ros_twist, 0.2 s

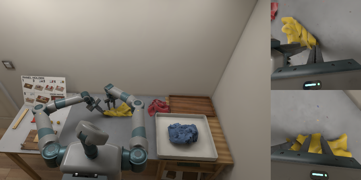R 724 31 27, 0 1 -100, 50 -87 -1, 40. L 646 105 59, 14 -41 -90, -74 56 -36, 3. Base. Camera -354 -232 1349, 71 2 -70, 5 -100 2

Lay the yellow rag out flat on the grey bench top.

right_twist: {linear: {x: 0.001, y: 0.005, z: 0.001}, angular: {x: 0.03, y: -0.03, z: 0.09}}
right_gripper: {position: 0.040}
left_twist: {linear: {x: 0.000, y: 0.000, z: 0.000}, angular: {x: 0.00, y: 0.00, z: 0.00}}
left_gripper: {position: 0.005}
cmd_vel: {linear: {x: 0.000, y: 0.000}, angular: {z: 0.00}}
